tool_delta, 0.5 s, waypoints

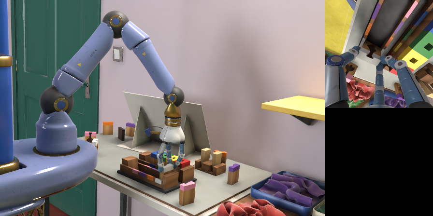R 58 478 1309, 2 100 -2, 67 0 74, 34, tips 0 -56 149, 7 7 147, -7 7 148. Base. Camera 574, 1 20 98, 100 -6 0

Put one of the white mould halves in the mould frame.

R498499504500500500485t500514500i496490496m503491497 B500500500
